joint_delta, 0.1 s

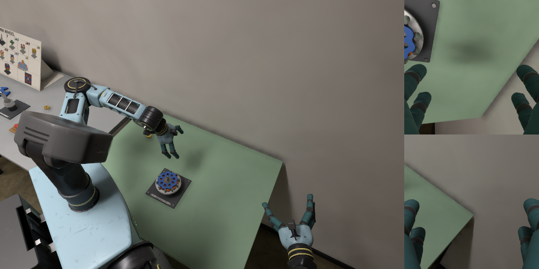R joints 11 27 25 114 87 -78 24, 518 -276 314, 66 72 -20, 72 -55 42, 112, tips 19 -66 131, 19 66 131, -19 66 131, -19 -66 131. L joints 92 71 -95 136 -113 77 111, 429 222 182, 40 -1 -92, 67 69 28, 99, tips 19 58 131, 19 -58 131, -19 -58 131, -19 58 131. Torso joints 729. Base. Camera 98 -368 997, 42 52 -75, 80 -60 3

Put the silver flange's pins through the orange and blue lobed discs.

R496499505505503498501500t500500500i500500500m500500500r500500500 L501503501507499503504501t500500500i500500501m500500500r500500500 B490492524
